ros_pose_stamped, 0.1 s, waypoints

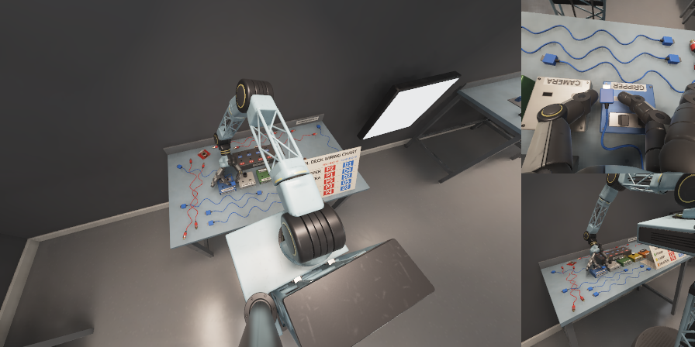R 586 124 912, -68 10 -72, 10 99 4, 34, tips 0 -30 176, 30 125 157, 0 27 178, -30 124 157. Camera 4 176 1892, 49 -21 -85, -40 -92 0
pose: {position: {x: 0.5860, y: 0.1242, z: 0.9118}, orientation: {x: -0.038, y: -0.927, z: -0.037, w: 0.370}}
gripper: {position: 0.0336}
thumb: {thumb_x: 0.0000, thumb_y: -0.0295, thumb_z: 0.1759}
index: {index_x: 0.0303, index_y: 0.1249, index_z: 0.1568}
middle: {middle_x: 0.0000, middle_y: 0.0274, middle_z: 0.1777}
ring: {ring_x: -0.0303, ring_y: 0.1244, ring_z: 0.1567}

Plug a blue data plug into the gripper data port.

pose: {position: {x: 0.5845, y: 0.1247, z: 0.9122}, orientation: {x: -0.037, y: -0.933, z: -0.037, w: 0.355}}
thumb: {thumb_x: 0.0000, thumb_y: -0.0294, thumb_z: 0.1760}
index: {index_x: 0.0303, index_y: 0.1240, index_z: 0.1575}
middle: {middle_x: 0.0000, middle_y: 0.0275, middle_z: 0.1777}
ring: {ring_x: -0.0303, ring_y: 0.1244, ring_z: 0.1566}
